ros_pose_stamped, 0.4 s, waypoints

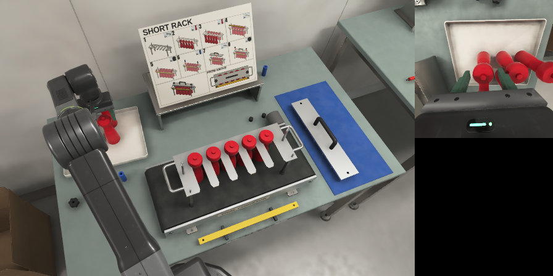R 758 -55 148, 0 0 -100, 17 98 0, 64. Base. Camera 40 -63 1082, 42 -26 -87, -51 -86 1
pose: {position: {x: 0.7578, y: -0.0550, z: 0.1479}, orientation: {x: -0.087, y: -0.996, z: 0.001, w: 0.001}}
gripper: {position: 0.0640}
base: {forward: 0.0000, left: 0.0000, turn_left: 0.000}

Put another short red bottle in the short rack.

pose: {position: {x: 0.7578, y: -0.0550, z: 0.1459}, orientation: {x: -0.094, y: -0.996, z: 0.002, w: 0.000}}
gripper: {position: 0.0240}
base: {forward: 0.0002, left: 0.0004, turn_left: 0.000}
